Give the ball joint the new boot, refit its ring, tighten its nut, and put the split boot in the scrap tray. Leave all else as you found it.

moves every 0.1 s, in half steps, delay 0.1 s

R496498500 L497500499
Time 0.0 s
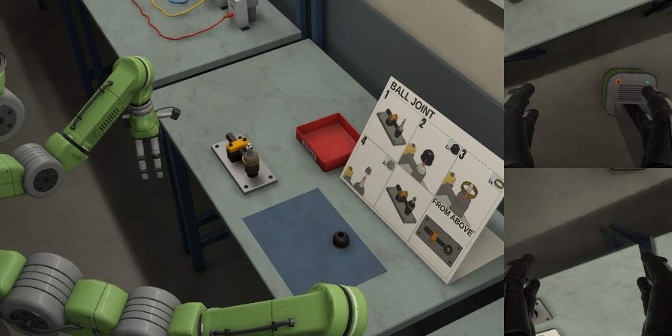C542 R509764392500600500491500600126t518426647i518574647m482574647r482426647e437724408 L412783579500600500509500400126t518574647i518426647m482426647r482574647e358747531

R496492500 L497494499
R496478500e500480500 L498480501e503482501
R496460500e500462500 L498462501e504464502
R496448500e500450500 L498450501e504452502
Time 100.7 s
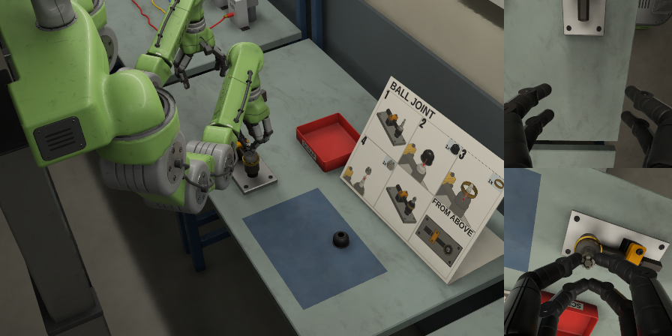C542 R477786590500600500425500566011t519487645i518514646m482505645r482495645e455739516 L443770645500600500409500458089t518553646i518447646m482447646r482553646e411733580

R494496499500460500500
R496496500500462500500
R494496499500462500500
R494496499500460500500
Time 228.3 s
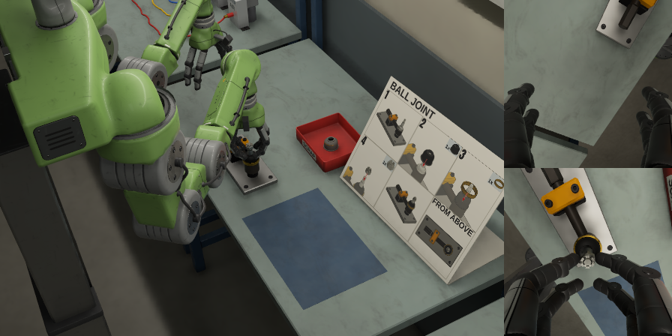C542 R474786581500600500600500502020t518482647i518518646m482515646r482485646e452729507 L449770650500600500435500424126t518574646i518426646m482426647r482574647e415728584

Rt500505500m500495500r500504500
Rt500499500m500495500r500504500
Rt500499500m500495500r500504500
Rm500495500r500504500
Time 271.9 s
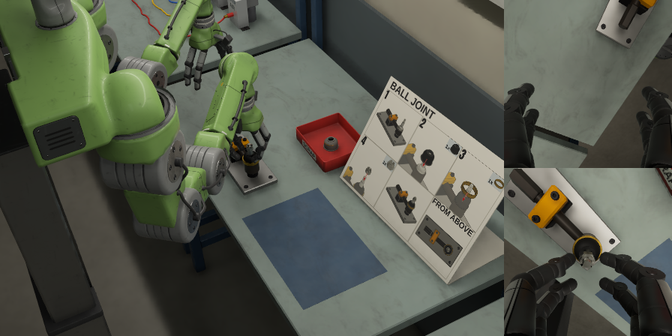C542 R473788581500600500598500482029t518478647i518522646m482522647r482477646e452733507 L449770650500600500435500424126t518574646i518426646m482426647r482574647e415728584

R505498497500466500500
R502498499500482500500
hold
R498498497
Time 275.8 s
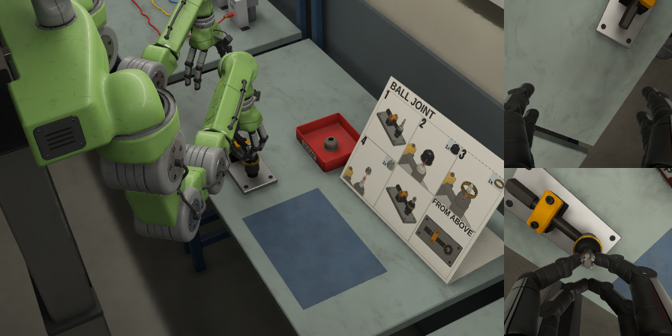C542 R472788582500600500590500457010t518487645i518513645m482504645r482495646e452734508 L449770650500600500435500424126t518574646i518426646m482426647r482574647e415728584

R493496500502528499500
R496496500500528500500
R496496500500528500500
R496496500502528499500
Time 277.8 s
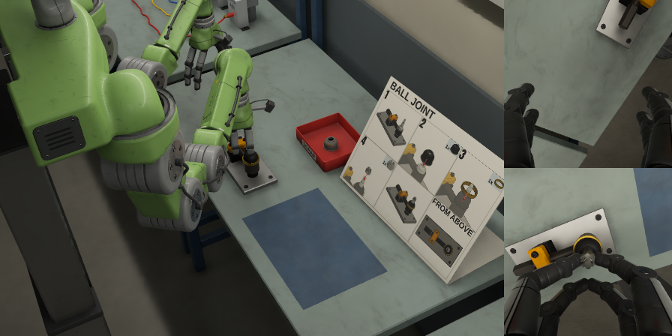C542 R469788586500600499508500400010t518487645i518513645m482504645r482495646e451736512 L449770650500600500435500424126t518574646i518426646m482426647r482574647e415728584

R499496503502528499500
R499496503500528500500
R499496503499528498500
R499496503499528498500
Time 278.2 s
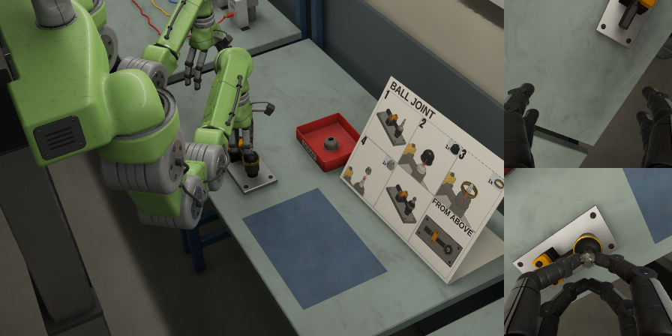C542 R469788587500600500484499401010t518487645i518513645m482504645r482495646e451736513 L449770650500600500435500424126t518574646i518426646m482426647r482574647e415728584

R499496503502528499500
R499496503502528499500
R501494502500528500500
R501496502500528500500i501459471
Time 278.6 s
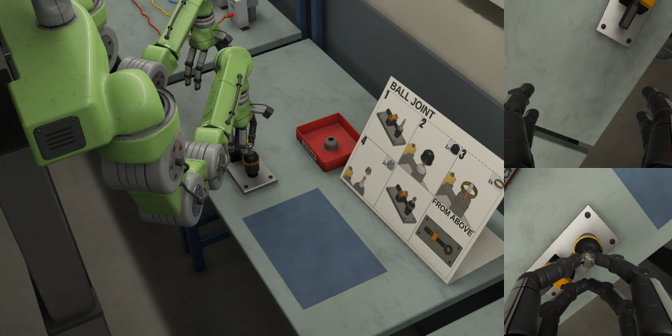C542 R469788588500600500467500406010t518487645i518513645m482504645r482495646e451737513 L449770650500600500435500424126t518574646i518426646m482426647r482574647e415728584

R501496502502528499500
R501494502502528499500
R501494502500528500500
R501494502500528500500
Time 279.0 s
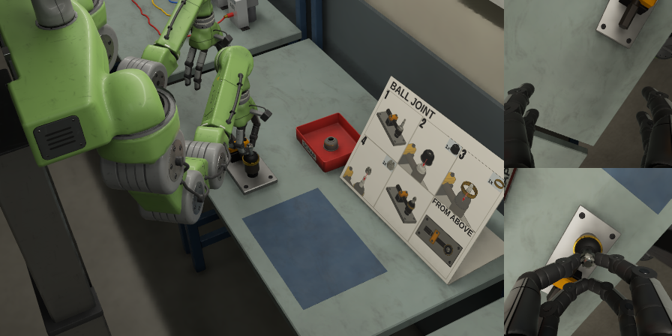C542 R470788589500600500446500416010t518487645i518513645m482504645r482495646e452737514 L449770650500600500435500424126t518574646i518426646m482426647r482574647e415728584

R501496502499528498500
R501496502499530498500
R501494502500530500500
R503494501502528499500
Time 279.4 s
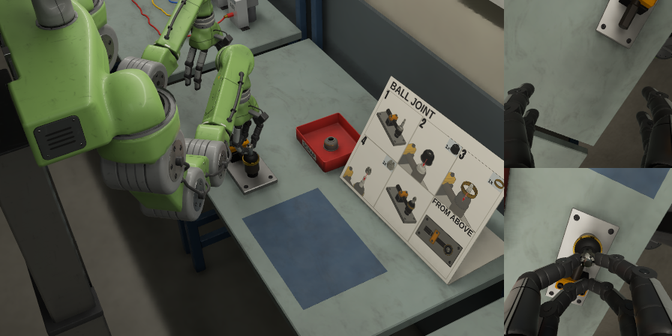C542 R470788590500600499429499430010t518487645i518513645m482504645r482495646e452736516 L449770650500600500435500424126t518574646i518426646m482426647r482574647e415728584

R503496501502528499500
R503496501500528500500
R503496501500528500500
R503496501499528498500
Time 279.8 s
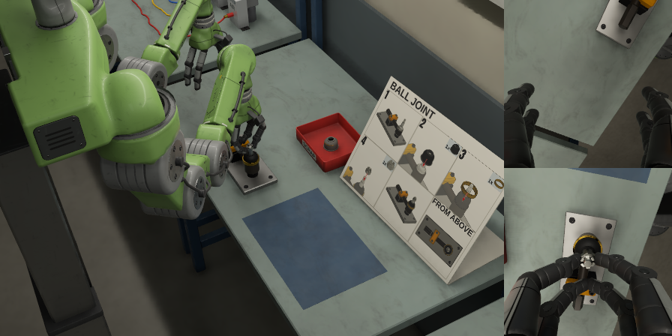C542 R471788591500600500416500446010t518487645i518513645m482504645r482495646e453736516 L449770650500600500435500424126t518574646i518426646m482426647r482574647e415728584

R503496501499528498500
R504496500500528500500t500527485i501459471
R504496500500528500500i501459471
R504496500500528500500i501459471
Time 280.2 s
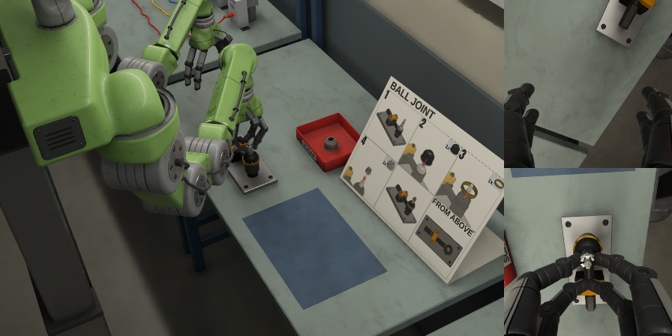C542 R472788591500600500407500464010t518487645i518513645m482504645r482495646e453736517 L449770650500600500435500424126t518574646i518426646m482426647r482574647e415728584

R503496498500528500500i501459471
R503496498500528500500i501459471
R503496498500528500500i501459470
R503496498500528500500i501459470
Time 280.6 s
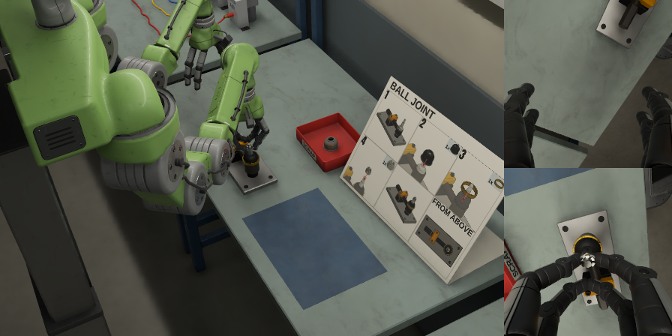C542 R473788591499600500401499484010t518487645i518513645m482504645r482495646e454737517 L449770650500600500435500424126t518574646i518426646m482426647r482574647e415728584

R503496498499528498500i501459470
R503496498499528498500i501459470
R504496500500530500500i502459470
R504496500500530500500i502459471
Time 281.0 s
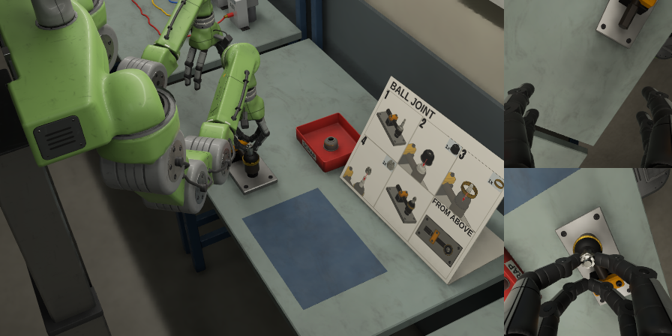C542 R474788591500600500400500505010t518487645i518513645m482504645r482495646e454736517 L449770650500600500435500424126t518574646i518426646m482426647r482574647e415728584

R503496498500528500500i502459471
R505496497500528500500i502459471
R505496497500528500500i502459471
R505494497500528500500i502459470
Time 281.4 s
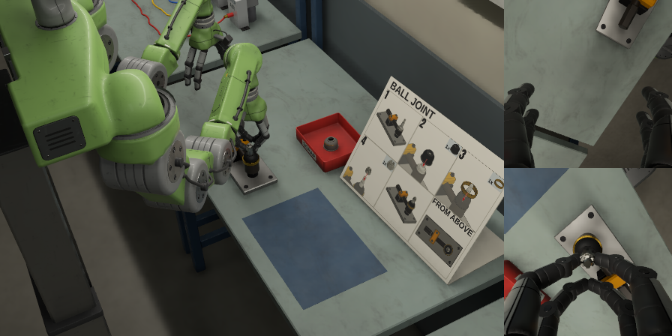C542 R475788591500600500403500524010t519487645i518513645m482504645r482495646e454737518 L449770650500600500435500424126t518574646i518426646m482426647r482574647e415728584

R502494496500522500500i502459470
R502496496500516500500i502459470
Ri502459471
Ri502459471
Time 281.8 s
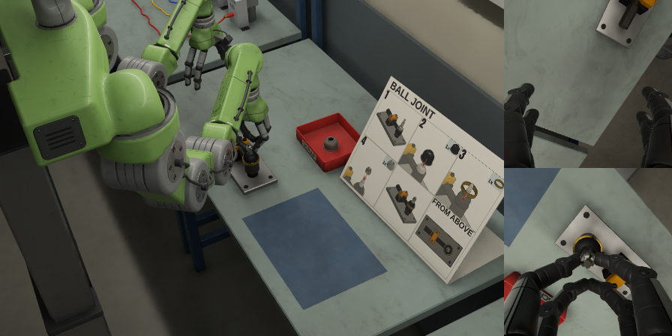C542 R476788591500600500407500538010t519487645i518513645m482504645r482495646e455737517 L449770650500600500435500424126t518574646i518426646m482426647r482574647e415728584

R499496498500500500500i502459470
Ri502459470
Ri502459471
R501494497500504500500i502459471
R501494497500508500500i502459471
R502496496500514500500i502459470
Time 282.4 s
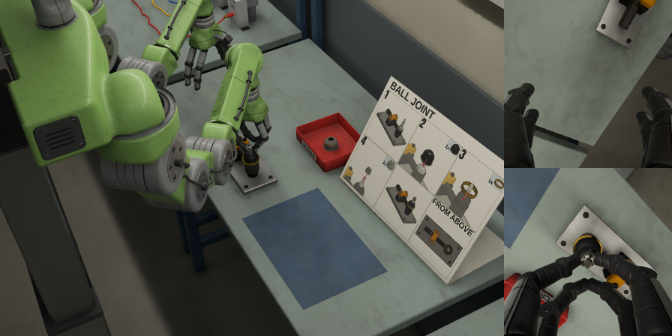C542 R476788591500600500408500540010t519487645i518513645m482504645r482495646e455737517 L449770650500600500435500424126t518574646i518426646m482426647r482574647e415728584

R502496496500518500500i502459470
R502496496500518500500i502459470
R502496496500518500500i502459471
R502496496500518500500i502459470
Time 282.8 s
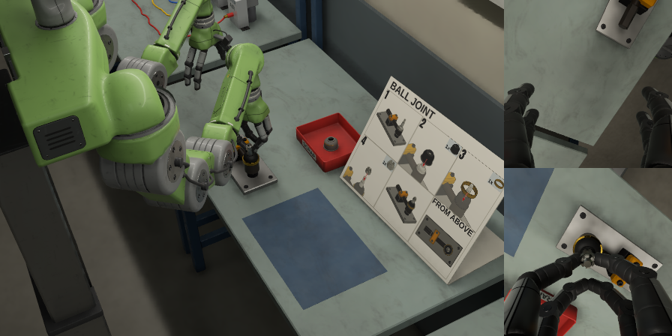C542 R476788591500600500414500551010t519487645i518513645m482504645r482495646e455737517 L449770650500600500435500424126t518574646i518426646m482426647r482574647e415728584

R502496496500520500500i502459470
R502496496500520500500i502459470
R502496496500518500500i502459471
R502496496500518500500i502459471
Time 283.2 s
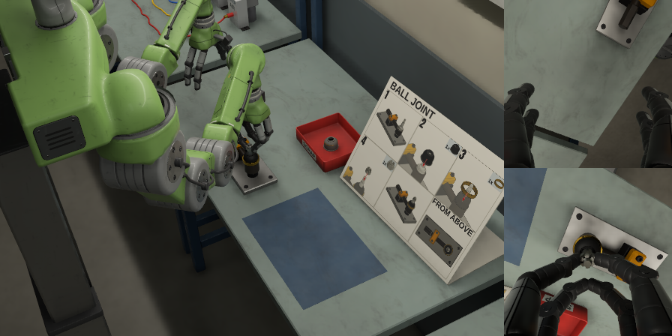C542 R477788590500600499422500562010t519487645i518513645m482504645r482495646e455738517 L449770650500600500435500424126t518574646i518426646m482426647r482574647e415728584

R502494496500520500500i502459470
R502494496500520500500i502459470
R502496496500518500500i502459470
R501496497500518500500i502459471
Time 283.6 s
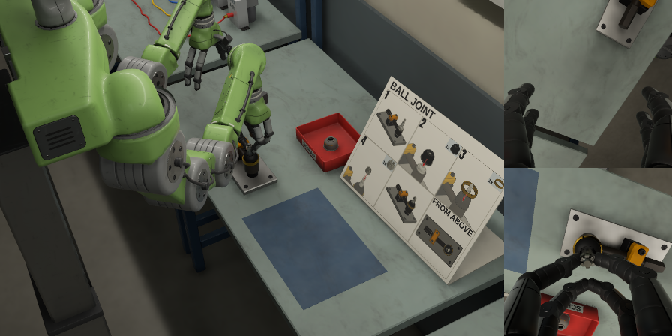C542 R478788590500600499432500574010t519487645i518513645m482504645r482495646e455738517 L449770650500600500435500424126t518574646i518426646m482426647r482574647e415728584

R500494496500520500500i502459471
R501494494502520499500i503460471
R502496496501518502500i503460471
R502494496501518502500i503460471
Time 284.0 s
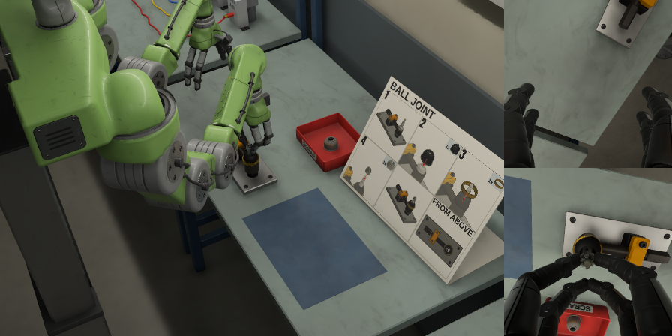C542 R478788589500600500443500582010t518486645i518513645m482504645r482495646e456739516 L449770650500600500435500424126t518574646i518426646m482426647r482574647e415728584

R501494494500520500500i503460471
R501494494500520500500t500528484i503460471
R501496494500520500500i503460471
R501494494500520500500i503460471
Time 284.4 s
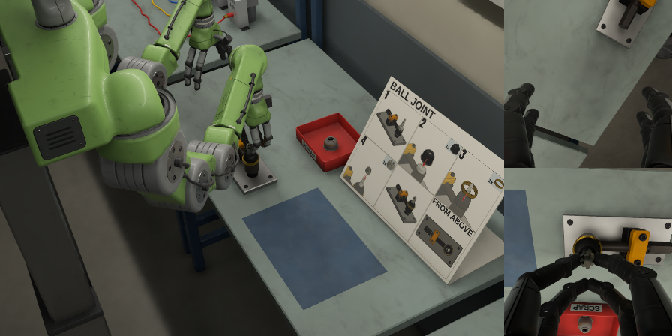C542 R478788589500600500454500589010t518486645i518513645m482504645r482495646e456739516 L449770650500600500435500424126t518574646i518426646m482426647r482574647e415728584

R501494494500518500500i503460471
R501496494500514500500i503460471
R501496497500510500500i503460471
R501496497500508500500i503460471
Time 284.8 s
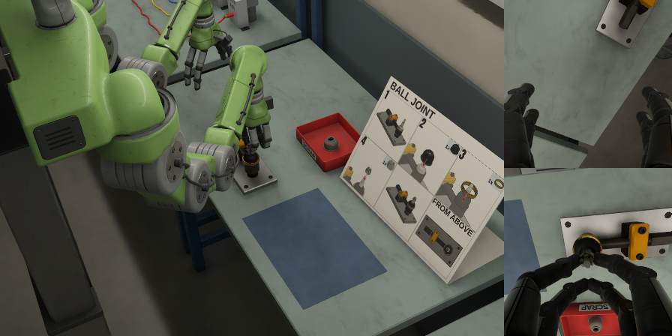C542 R478788588500600500465500594010t518486645i518513645m482504645r482495646e456739516 L448770650500600500435500424126t518574646i518426646m482426647r482574647e415728584

R500496496501506502500i503460471
R499498498500500500500i503460471
R499498498i503460471
Ri502460471
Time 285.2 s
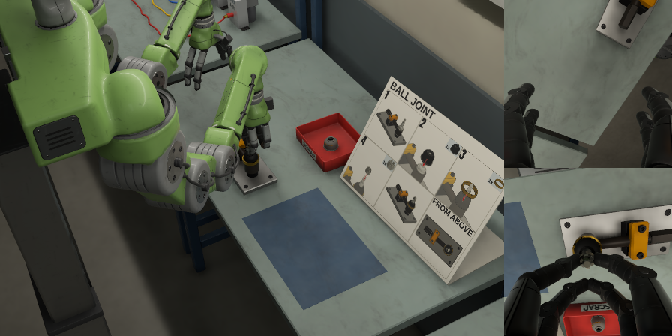C542 R478788588500600500466500594010t518486645i518512645m482504645r482495646e456740515 L449770650500600500435500424126t518574646i518426646m482426647r482574647e415728584

Ri502460471
Ri502460471
Rt500531482i502458468m500457464r500543464
R501498497500502500500t500536476i502452459m500452454r500548454
R501498497500506500500t501536475i502452458m500452453r500549452
R501498497500508500500i502452458
R502498496500508500500i502452458m500452453
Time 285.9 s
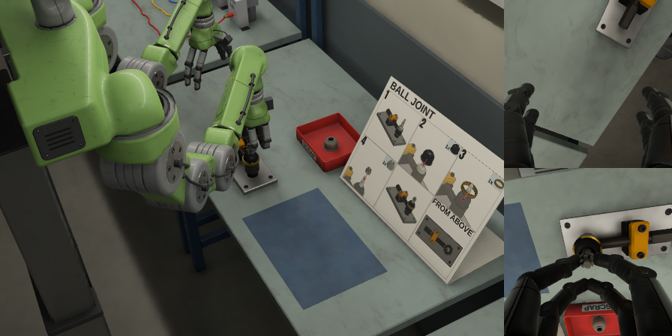C542 R478788588500600499468501595010t517487645i518512645m482504645r482495645e456739516 L448770650500600500435500424126t518574646i518426646m482426647r482574647e415728584

R502498496500508500500i502452458
R501498497500508500500i502452458
R501498497500508500500i502452458
R500498496500508500500i502452458
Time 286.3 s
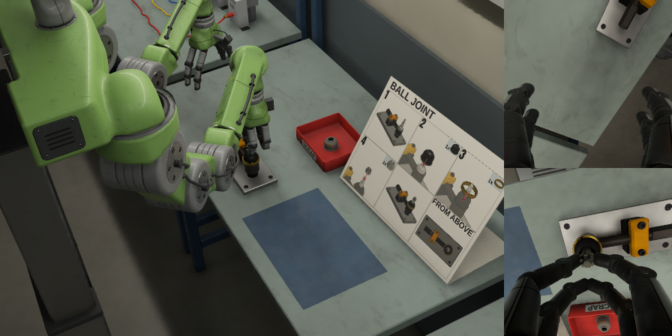C542 R479788588500600499473501596010t518487645i518512644m482504645r482495645e456740516 L448770650500600500435500424126t518574646i518426646m482426647r482574647e415728584

R500496496502508499500i502452458
R501496497502508499500i502452458
R501498497501508502500i502452458
R500498496501508502500i502452458
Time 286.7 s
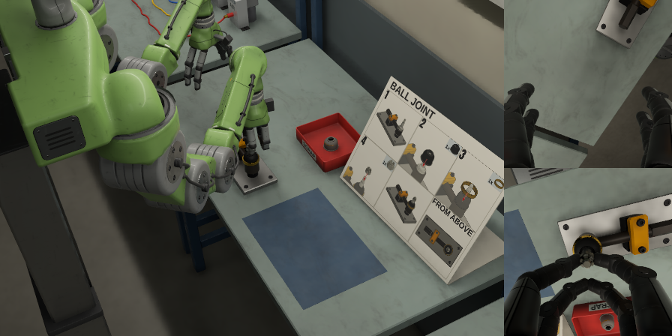C542 R479788588501600500477500597010t518487645i518512644m482504645r482495645e455740515 L449770650500600500435500424126t518574646i518426646m482426647r482574647e415728584

R500496496500510500500i502452458
R501496497500508500500i502451458
R501498497500506500500i502451458
Ri501452458
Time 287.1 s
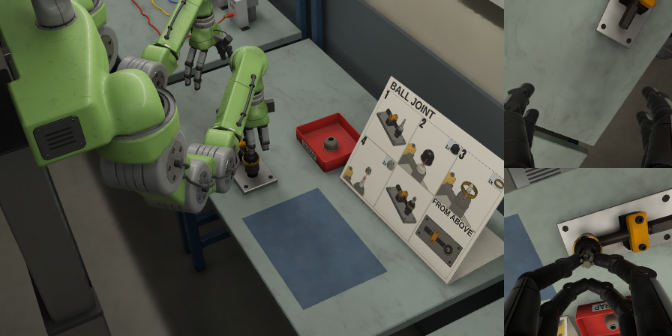C542 R479788587500600500482500598010t518487645i518512645m482504645r482495645e456740515 L449770650500600500435500424126t518574646i518426646m482426647r482574647e415728584

Ri501452458
Ri501452458
Ri501452458
Ri501452458
Ri501452458
Ri501452458
Ri501452458
Ri501452458
Ri501452458
R501496497500504500500i501452458
R500496496500506500500i501452458
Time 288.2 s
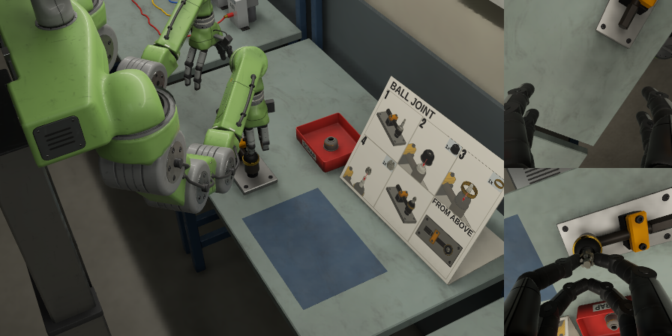C542 R479788587500600500483500599010t518487645i518513645m482504645r482495645e456740515 L449770650500600500435500424126t518574646i518426646m482426647r482574647e415728584

R500496496500508500500i501452458
R500496496500508500500i501451458
R500496496500508500500i501452458
R500498496500508500500
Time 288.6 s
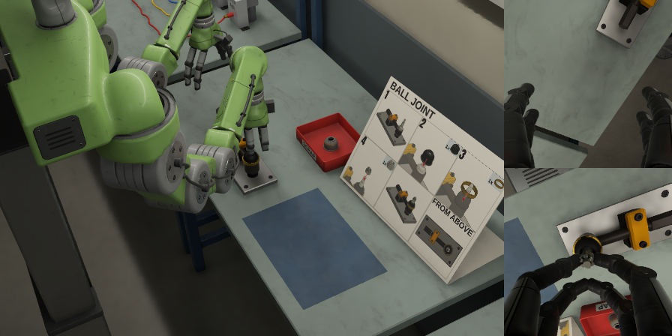C542 R479788587500600499488501599010t518487645i518513645m482504645r482495645e456740515 L449770650500600500435500424126t518574646i518426646m482426647r482574647e415728584

R500498496501510502500
R500498496501510502500
R501498497500508500500
R501498497500508500500
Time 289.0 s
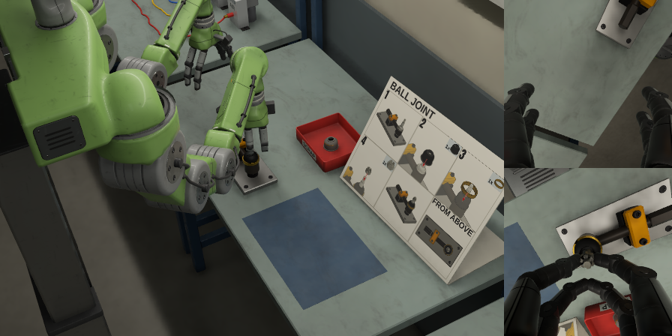C542 R479788587500600499493501600010t517487645i518513645m482504645r482495645e456741515 L449770650500600500435500424126t518574646i518426646m482426647r482574647e415728584

R500496496502508499500
R501496497502508499500
R501496497500508500500
hold
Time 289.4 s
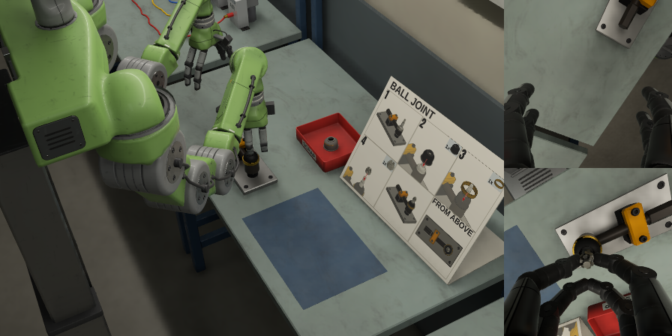C542 R479788587500600500497500600010t517487645i518513645m482504645r482495645e456741514 L448770650500600500435500424126t518574646i518426646m482426647r482574647e415728584

hold
R501496497500504500500
R501496497500506500500
hold
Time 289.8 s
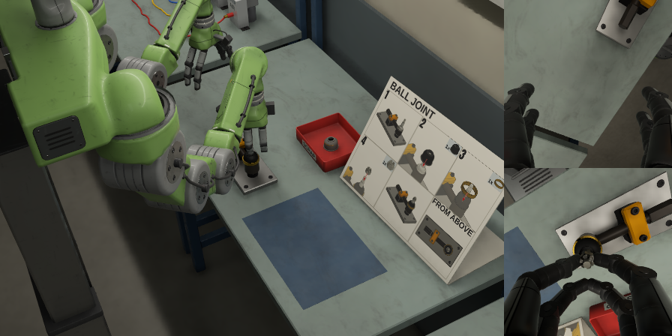C542 R479788586500600499499501600010t517487645i518513645m482504645r482495645e456741515 L448770650500600500435500424126t518574646i518426646m482426647r482574647e415728584

hold
R501498497500500500500
hold
hold
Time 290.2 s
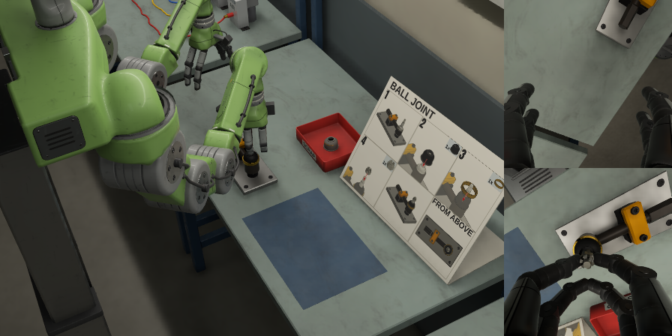C542 R479788586500600499499501600010t517487645i518513645m482504645r482495645e456741515 L448770650500600500435500424126t518574646i518426646m482426647r482574647e415728584

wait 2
Rt501529483i500459471m500459467r500541467
Rt501510496i500484493m500484492r500517492
Rt500499500i500500501m500500501r500500501
Rt500499500i500501500m500501500r500499500
Rt500499500i500501500m500501499r500499499
Rt500499499i500501499m500501498r500499498
Rt501495500i500505500m500506500r500494500
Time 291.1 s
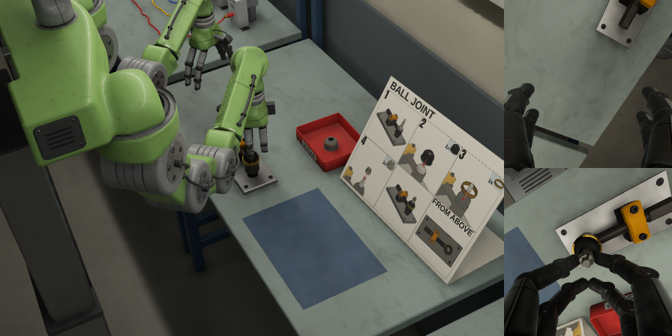C542 R479788587500600499500501600016t517484646i518515646m482507646r482493646e456741515 L449770650500600500435500424126t518574646i518426646m482426647r482574647e415728584

Rt501487500i500512500m500517500r500483500
Rt501490501i500512501m500516501r500484501
R498498497t501495501i500506501m500512501
Rt501501501i500500501
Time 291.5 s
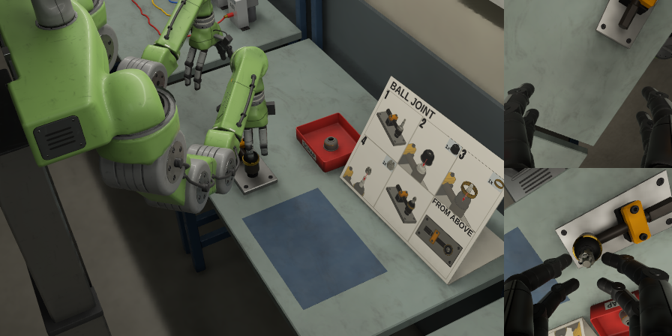C542 R479788586500600499500501600037t518473646i518526646m482521646r482478646e456741515 L449770650500600500435500424126t518574646i518426646m482426647r482574647e415728584

R498494497t500503500r500498500
R501488497t500502500
R501480497m500501500
R501474497
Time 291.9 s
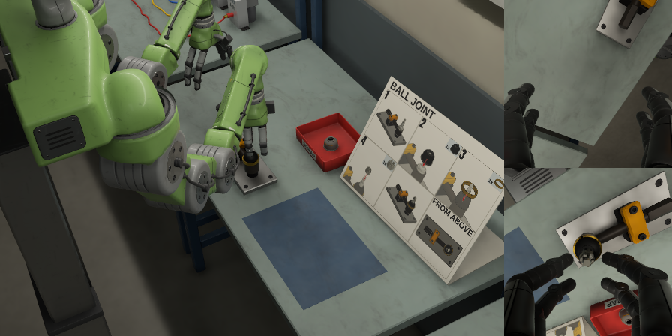C542 R479786586500600499500501600034t518475646i518525647m482524647r482475647e456740515 L449770650500600500435500424126t518574646i518426646m482426647r482574647e415728584

R498468497
R498466497
R498478497
hold
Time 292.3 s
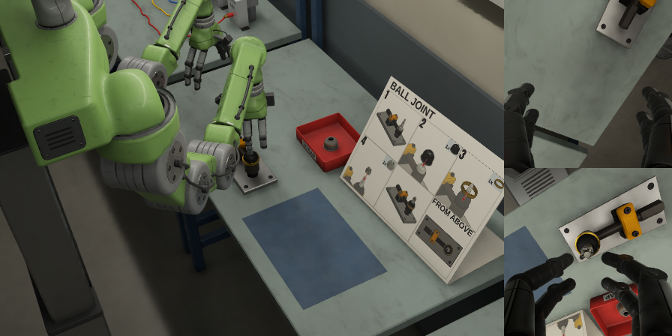C542 R479780586500600499500501600033t518475647i518525647m482525647r482475647e456738516 L449770650500600500435500424126t518574646i518426646m482426647r482574647e415728584

R500498496
hold
R500496496t500497500i500503500m500503500r500497500
R500486493500498500500t500494500i500506500m500506500r500494500
R504474488t500498500i500503500m500502500r500497500
R510470479502496499500t500494500i500506500m500506500r500494500
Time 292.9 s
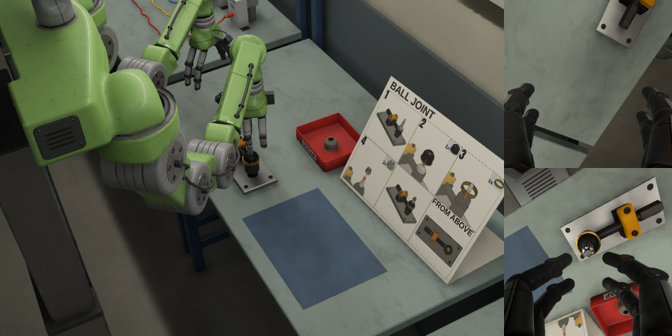C542 R479779586500600499500501600039t518472647i518527647m482527647r482473647e456738516 L449770650500600500435500424126t518574646i518426646m482426647r482574647e415728584

R516472469500496500500t500498500i500503500m500503500r500497500
R520476461500496500500t500492500i500508500m500508500r500492500
R521482455500494500500t500498500i500502500m500502500r500498500
R525488451498494501500t500494500i500507500m500507500r500493500
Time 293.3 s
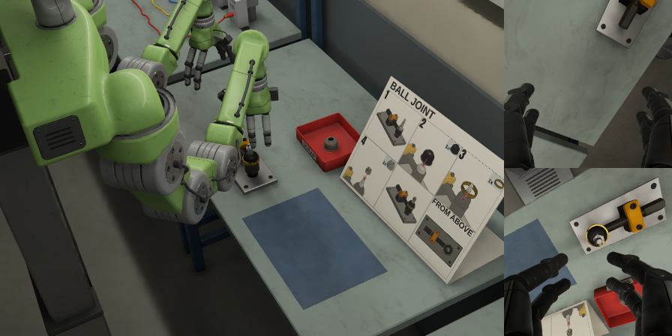C542 R482773581500600500497500600049t518467647i518532647m482533647r482468647e457737512 L449770650500600500435500424126t518574646i518426646m482426647r482574647e415728584

R528488447498494501500t500498500i500503500m500502500r500497500
R529488446500494500500t500493500i500508500m500508500r500492500
R530490443500494500500t500498500i500502500m500502500r500498500
R529492441498494501500t500493500i500507500m500507500r500493500
